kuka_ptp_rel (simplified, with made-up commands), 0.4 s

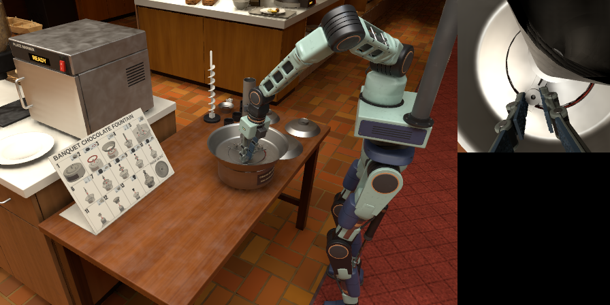R joints -65 62 -46 114 71 28 8, 464 166 140, 18 -12 -98, -57 -82 0, 23. Torso joints 446. Base. Camera 151 1313 923, 27 -80 -54, -95 -33 1

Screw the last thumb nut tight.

PTP_REL {A1 -3.39, A2 4.67, A3 -5.02, A4 -3.67, A5 -3.99, A6 6.97, A7 21.65}
GRIP(16.8)
